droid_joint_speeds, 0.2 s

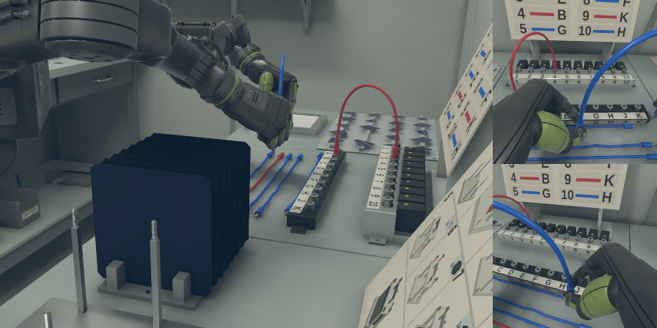R joints 114 61 -123 130 37 -54 136, 496 -181 142, 33 54 -78, 85 -52 -1, 0, tips 16 36 123, 16 56 125, 6 45 63, -11 43 56, -22 42 51. L joints 82 32 -83 91 80 -41 58, 552 -30 143, -17 -60 -78, -96 28 -1, 0, tips 15 -36 124, 16 -58 126, 7 -45 62, -10 -43 56, -22 -42 51. Torso joints 371. Base. Camera 212 -1072 391, 24 92 -31, 97 -25 2

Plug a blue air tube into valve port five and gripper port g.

[-0.01, 0.02, 0.00, -0.14, 0.01, 0.15, -0.13, 1.00, 0.000, 0.000, 0.000, 0.000, 0.000, 0.000, 0.000, 0.000, 0.000, 0.000, 0.000, 0.000, 0.000, 0.000, 0.000, 0.01, -0.03, -0.04, 0.05, -0.25, 0.00, 0.33, 1.00, 0.000, 0.000, 0.000, 0.000, 0.000, 0.000, 0.000, 0.000, 0.000, 0.000, 0.000, 0.000, 0.000, 0.000, 0.000, 0.000, 0.000, 0.000, 0.00]
